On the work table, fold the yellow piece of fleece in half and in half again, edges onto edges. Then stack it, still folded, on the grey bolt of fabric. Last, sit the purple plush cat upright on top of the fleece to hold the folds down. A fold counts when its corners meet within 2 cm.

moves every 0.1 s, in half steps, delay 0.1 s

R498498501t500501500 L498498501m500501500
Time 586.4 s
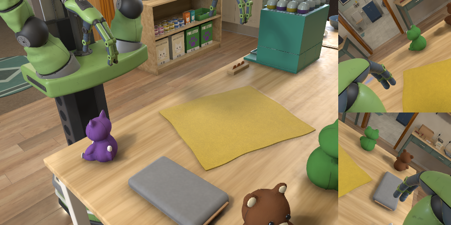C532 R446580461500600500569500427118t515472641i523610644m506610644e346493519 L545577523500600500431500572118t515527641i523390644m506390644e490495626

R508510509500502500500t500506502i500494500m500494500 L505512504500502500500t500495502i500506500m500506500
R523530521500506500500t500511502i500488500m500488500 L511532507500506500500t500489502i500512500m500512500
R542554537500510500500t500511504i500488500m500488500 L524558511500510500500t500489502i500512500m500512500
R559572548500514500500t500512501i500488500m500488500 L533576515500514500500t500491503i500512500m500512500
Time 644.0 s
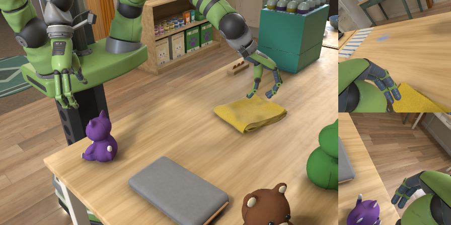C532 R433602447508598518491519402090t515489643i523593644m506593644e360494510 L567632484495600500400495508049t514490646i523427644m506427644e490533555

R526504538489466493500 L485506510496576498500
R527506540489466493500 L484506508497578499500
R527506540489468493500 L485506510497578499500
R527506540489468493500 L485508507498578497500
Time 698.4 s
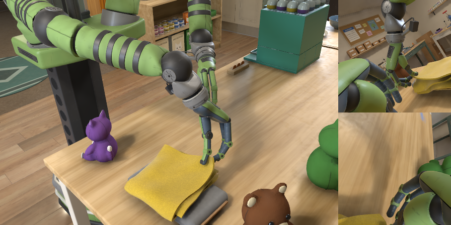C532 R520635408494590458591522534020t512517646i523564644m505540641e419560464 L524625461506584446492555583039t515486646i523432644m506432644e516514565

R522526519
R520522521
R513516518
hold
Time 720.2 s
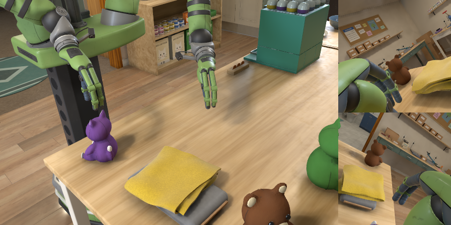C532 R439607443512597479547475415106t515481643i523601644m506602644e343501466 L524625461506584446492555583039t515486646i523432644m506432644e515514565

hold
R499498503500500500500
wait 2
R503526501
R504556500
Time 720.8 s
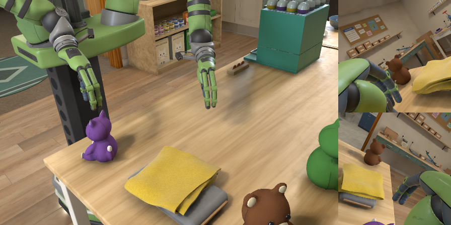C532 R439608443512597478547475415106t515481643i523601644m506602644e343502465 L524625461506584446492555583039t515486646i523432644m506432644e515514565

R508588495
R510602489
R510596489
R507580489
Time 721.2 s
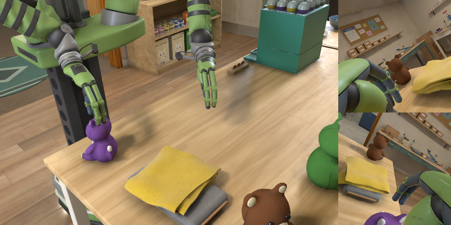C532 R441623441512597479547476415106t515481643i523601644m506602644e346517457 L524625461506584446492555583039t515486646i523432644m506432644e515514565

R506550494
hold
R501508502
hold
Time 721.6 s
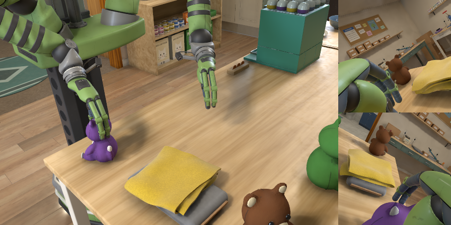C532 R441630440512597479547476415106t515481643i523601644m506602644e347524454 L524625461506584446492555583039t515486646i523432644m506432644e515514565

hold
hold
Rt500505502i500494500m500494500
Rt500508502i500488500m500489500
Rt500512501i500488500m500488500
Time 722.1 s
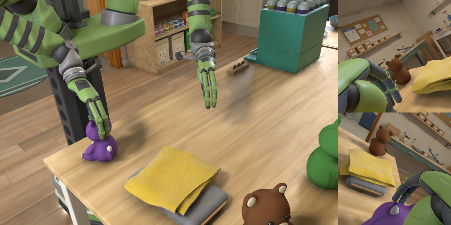C532 R441630440512597479547476415096t515485644i523595644m506596644e347524454 L524625461506584446492555583039t515486646i523432644m506432644e515514565

Rt500508499i500488500m500488500
Rt500505499i500488500m500488500
Rt500505500i500488500m500488500
Ri500488500m500488500
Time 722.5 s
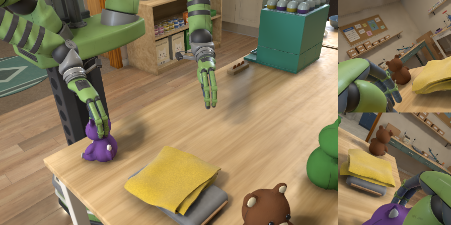C532 R441630440512597479547476415075t515490645i523579644m506581644e347524454 L524625461506584446492555583039t515486646i523432644m506432644e515514565

Rt500508499i500488500m500488500
Rt500508501i500495500m500489500
Rt500512502i500495500m500494500
Rt500504501i500499500m500499500
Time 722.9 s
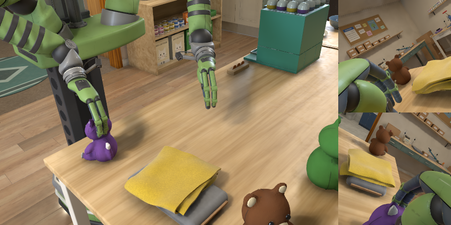C532 R441630440512597479547475415057t515500645i523572644m506571645e347524454 L524625461506584446492555583039t515486646i523432644m506432644e515514565

Rt500504501i500494499m500497499
Rt500508502i499490498m500494498
Rt500512502i499488497m500492497
Ri499491498m500494498
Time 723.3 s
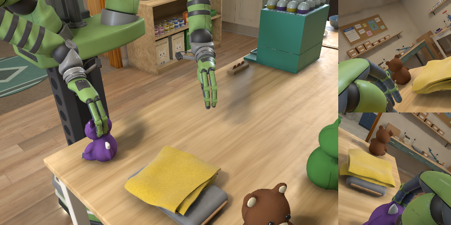C532 R441630440512597479547475415048t516505646i523566643m506568643e347524454 L524625461506584446492555583039t515486646i523432644m506432644e515514565

Rt500510501i500493498m500494499
Rt500509501i500493498m500494499
Rt500509501i500492498m500494499
Rt500509501i499492499m500494499
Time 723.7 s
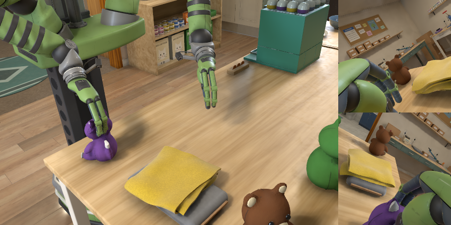C532 R441630440512597479547475415038t516510647i523562643m506564643e347524454 L524625461506584446492555583039t515486646i523432644m506432644e515514565

Ri499492499m500494499
Rt499509501
Ri499492498m500494499
R501496502t499506500i500494498m500495499
Rt500503500i500495499m499496499
Rt500502500i500496499
Rt500502500i500497499
Rt500502500m500497499
Rt500502500i499497499
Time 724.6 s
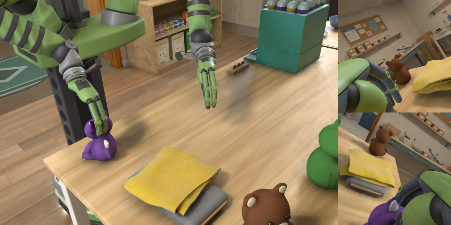C532 R441629440512597479547475415039t515508646i523562644m506562644e347524454 L524625461506584446492555583039t515486646i523432644m506432644e515514565

Rt500502500
R502494503t500502500i499497499
R506470499t499502500m500497499
R513440494
R522408486
R534390479t500504501i500496499
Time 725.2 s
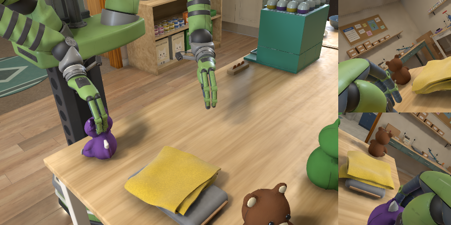C532 R442624439512597479547475415041t515507646i523562644m506562645e347518456 L524625461506584446492555583039t515486646i523432644m506432644e515514565

R552394463t500505501i500495499
R569408448501500502500t500506501
R586436434503500501500t500507501m500496499
R598460427503500501500t500506501
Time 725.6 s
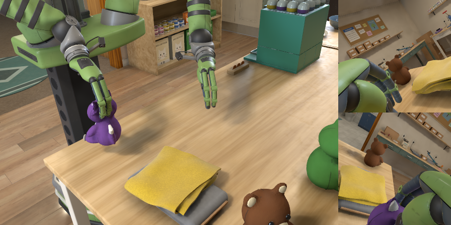C532 R451609433511597479547476415040t515507646i523561644m506562645e352507460 L524625461506584446492555583039t515486646i523432644m506432644e515514565

R605478423503500501500
R606488420503500501500t500504500
R606492420503500501500t500503500i499497499m500497499
R606494420503500501500e588554478
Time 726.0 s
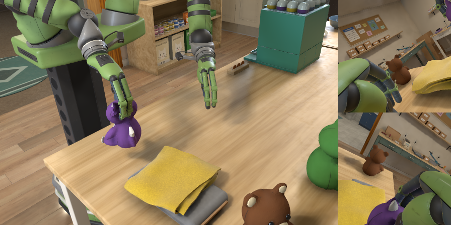C532 R468605420511598481547479414040t515507646i523561645m506562645e365512457 L524625461506584446492555583039t515486646i523432644m506432644e515514565

R606502420501500502500t499503500e592562480
R604510421501500502500i500497499e595570483
R593530430t499502500
R581546440m500498498
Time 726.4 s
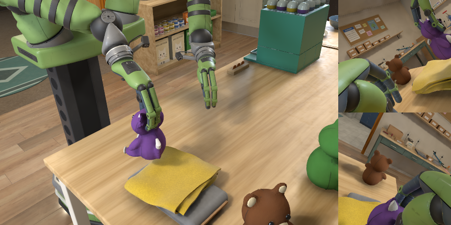C532 R483606408509598483547481414040t515507646i523562645m506562645e376519455 L524625461506584446492555583039t515486646i523432644m506432644e515514565

R558554457
R537550472
R518534487t500504501m500496499
Rt500506501i499495498
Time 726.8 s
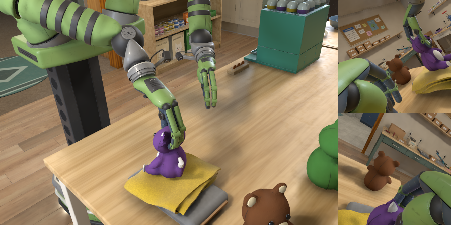C532 R494614399509598483547481414042t515506646i523562645m506563644e389531453 L524625461506584446492555583039t515486646i523432644m506432644e515514565

Rt500507501i499494498
hold
R499500503i500495499
Rt500504500i500496499
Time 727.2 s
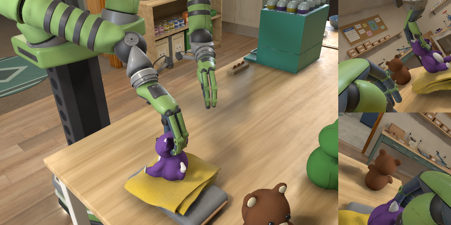C532 R495616399509598483547480414039t515508646i523561644m506562645e389532453 L524625461506584446492555583039t515486646i523432644m506432644e515514565

Rt500503500i500497499
Rt500502500m500497499
Rt499496502i500506500m500506500
Rt500491503i500523501m500523501
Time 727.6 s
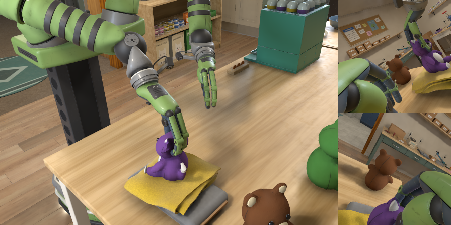C532 R495616399509598483547480414040t516507646i523562645m506562645e389532453 L524625461506584446492555583039t515486646i523432644m506432644e515514565

Rt500480498i499530500m500529500
Rt500481494i499529498m499523498
Rt500484493i500516498m499517497
Rt500494497i500506499m500508498
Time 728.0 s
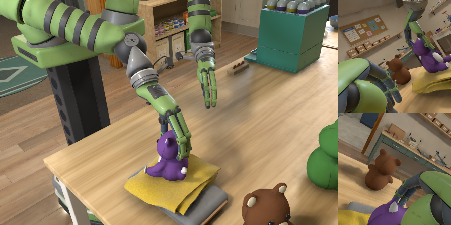C532 R495616399509598483547480414096t515484643i523597644m506594644e389532453 L524625461506584446492555583039t515486646i523432644m506432644e515514565

Rt500499500m500503500
Rt500501501
hold
hold
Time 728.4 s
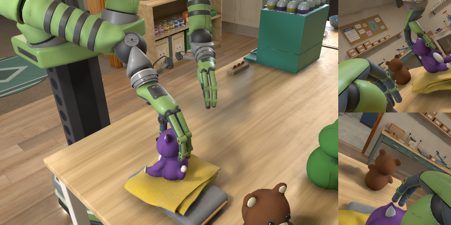C532 R495616399509598483547480414097t515486645i523598644m506597644e389532453 L524625461506584446492555583039t515486646i523432644m506432644e515514565

hold
R497474507
R494448513
R489414521
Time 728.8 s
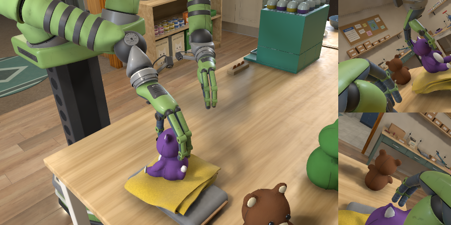C532 R495613399509598483547480414099t515484643i523598644m506597644e388530454 L524625461506584446492555583039t515486646i523432644m506432644e515514565

R485394528e475438513
R476388545
R467394561
R455416582
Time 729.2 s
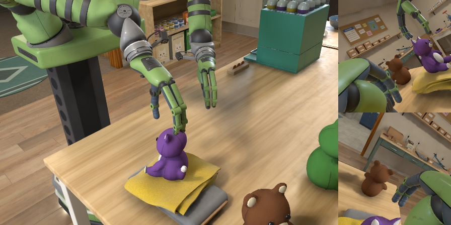C532 R492597405510598482547480414099t515484643i523598644m506597644e383518456 L524625461505584446492555583039t515486646i523432644m506432644e515514565

R445442601
R441466613e444436523
R437480615e448446523
R443488604
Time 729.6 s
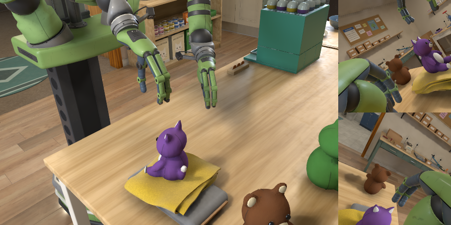C532 R483589422510598482547480414099t515484643i523598644m506597644e373506461 L524625461505584446492555583039t515486646i523432644m506432644e515514565

R450492590
R467494561
hold
hold
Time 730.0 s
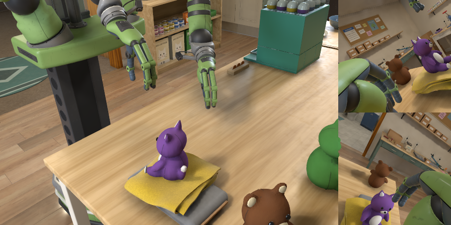C532 R476588433510598482547480414099t515484643i523598644m506597644e369501464 L524625461506584446492555583039t515486646i523432644m506432644e515514565

hold
hold
R499498503
hold
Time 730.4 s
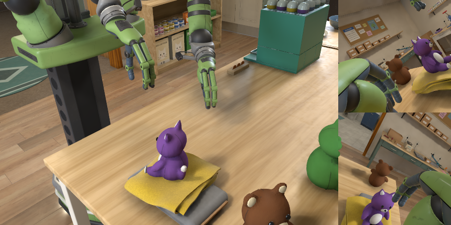C532 R476588433509598483547480414099t515484643i523598644m506597644e369500464 L524625461506584446492555583039t515486646i523432644m506432644e515514565

hold
hold
hold
hold
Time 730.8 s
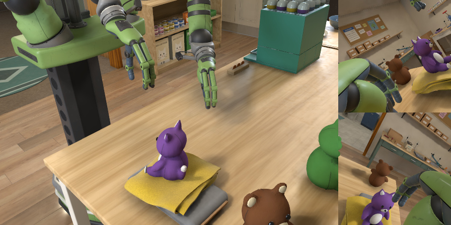C532 R476588433509598483547480414099t515484643i523598644m506597644e369500464 L524625461506584446492555583039t515486646i523432644m506432644e515514565

done
